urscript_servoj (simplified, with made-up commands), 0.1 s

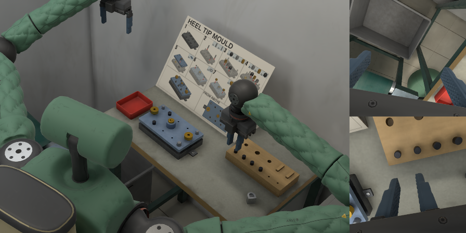R joints 106 55 -87 129 -73 97 -91, 569 -198 103, 0 -1 -100, -24 -97 1, 26. L joints 94 56 -67 90 92 -116 34, 797 453 189, 0 0 -100, 0 -100 0, 110. Torso joints 447. Camera -594 -631 1283, 65 37 -66, 54 -84 6
right: servoj([1.8516, 0.9633, -1.5120, 2.2450, -1.2725, 1.6975, -1.5955])
right: rq_move(196)
left: servoj([1.6342, 0.9829, -1.1655, 1.5662, 1.6039, -2.0235, 0.5979])
left: rq_move(0)
set_torso([0.447])

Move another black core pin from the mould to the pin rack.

right: servoj([1.8484, 0.8691, -1.5114, 2.2410, -1.2690, 1.6702, -1.5087])
left: servoj([1.6315, 0.9848, -1.1656, 1.5693, 1.6036, -2.0205, 0.5984])
set_torso([0.450])
